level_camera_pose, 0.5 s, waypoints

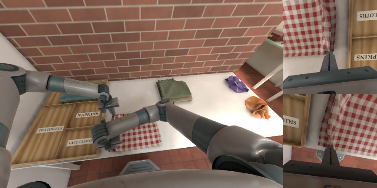R -163 716 152, 6 100 1, 98 -7 19, 3. L -207 695 372, 3 100 1, -98 3 -19, 2. Base. Head -7 51. Camera 1576, 0 78 63, 100 0 0
R459679288506600501598493519003 L448674343503600501402503481002 B500500500 E500500

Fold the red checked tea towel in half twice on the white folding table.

R455683287502600500598498519017 L443683342501600501402501481016
